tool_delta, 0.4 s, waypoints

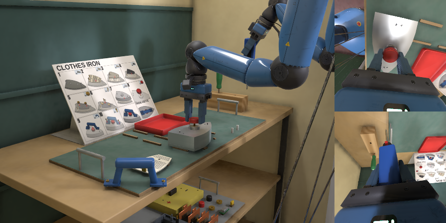R 340 138 1528, -45 86 22, -44 0 -90, 46. L 96 333 1160, 0 100 0, -82 0 57, 41. Base. Camera 427, 0 26 97, 100 -1 0

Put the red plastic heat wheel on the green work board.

R500500499500500500490 L648457500500500503490 B500500500
